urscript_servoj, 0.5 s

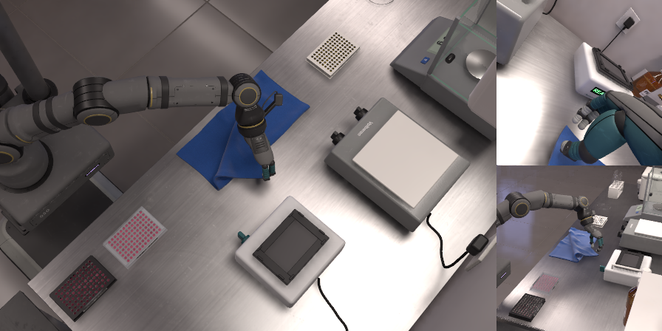R joints -48 57 5 47 137 -72 -85, 510 390 936, 3 5 -100, 86 -52 0, 28, tips 13 19 104, 17 60 105, 3 60 105. Torso joints 530. Camera 862 -77 2295, -26 30 -92, 74 67 1
servoj([-0.8422, 0.9972, 0.0945, 0.8187, 2.3888, -1.2622, -1.4757])
rq_move(165)
set_thumb([0.013, 0.019, 0.104])
set_index([0.017, 0.060, 0.105])
set_middle([0.003, 0.060, 0.105])
set_torso([0.530])

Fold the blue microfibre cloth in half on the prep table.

servoj([-0.8477, 0.9997, 0.0930, 0.8401, 2.3827, -1.2547, -1.4603])
rq_move(164)
set_thumb([0.013, 0.018, 0.104])
